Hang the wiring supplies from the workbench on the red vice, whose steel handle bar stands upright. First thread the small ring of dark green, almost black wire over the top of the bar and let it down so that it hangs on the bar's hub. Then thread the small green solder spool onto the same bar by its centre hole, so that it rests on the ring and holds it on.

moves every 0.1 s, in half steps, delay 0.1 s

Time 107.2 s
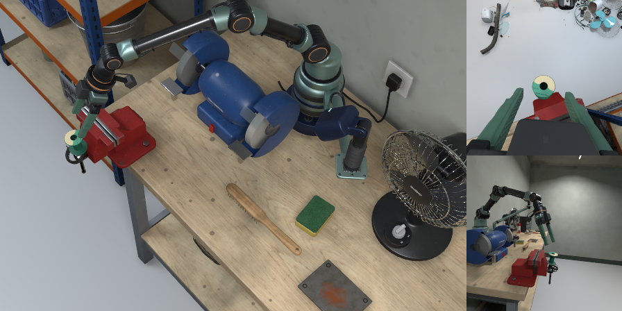C556 R414860511458590487470500595066

R507482500
hold
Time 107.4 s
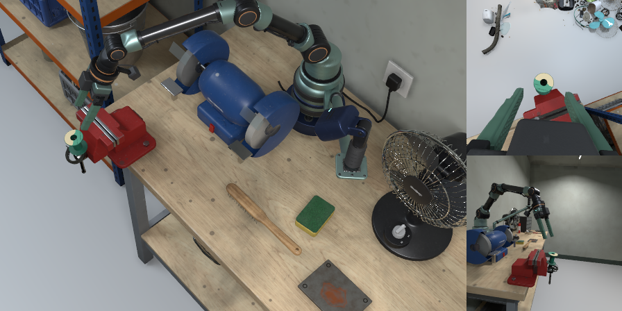C556 R417855512458590487470500595066

hold
hold
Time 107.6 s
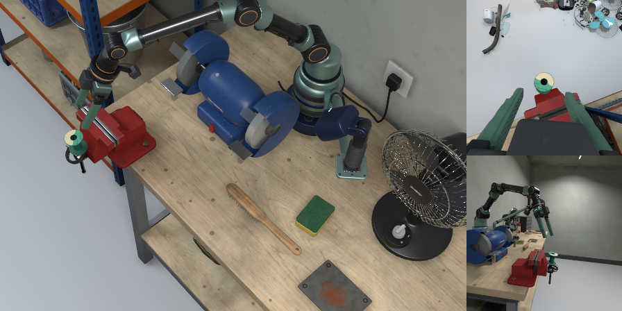C556 R417854512458590487470500595066

hold
hold
